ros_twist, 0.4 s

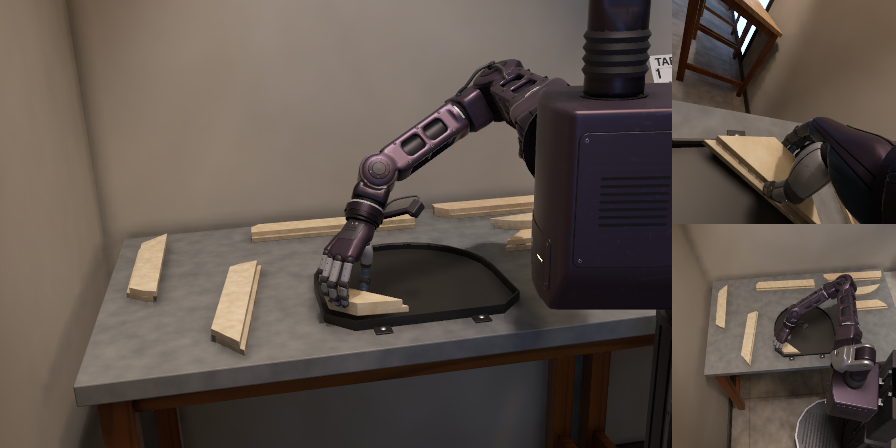R 364 -275 43, 2 7 -100, 46 88 7, 46, tips 13 13 104, 17 71 106, 3 71 106, -11 71 102, -23 68 91. Base. Camera 253 804 527, 12 -94 -32, -99 -11 -5

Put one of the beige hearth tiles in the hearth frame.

twist: {linear: {x: 0.001, y: 0.000, z: -0.010}, angular: {x: -0.02, y: -0.02, z: 0.00}}
gripper: {position: 0.031}
thumb: {thumb_x: 0.000, thumb_y: 0.000, thumb_z: 0.000}
index: {index_x: 0.000, index_y: 0.000, index_z: 0.000}
middle: {middle_x: 0.000, middle_y: 0.000, middle_z: 0.000}
ring: {ring_x: 0.000, ring_y: 0.000, ring_z: 0.000}
little: {little_x: 0.000, little_y: 0.000, little_z: 0.000}
cmd_vel: {linear: {x: 0.000, y: 0.000}, angular: {z: 0.000}}
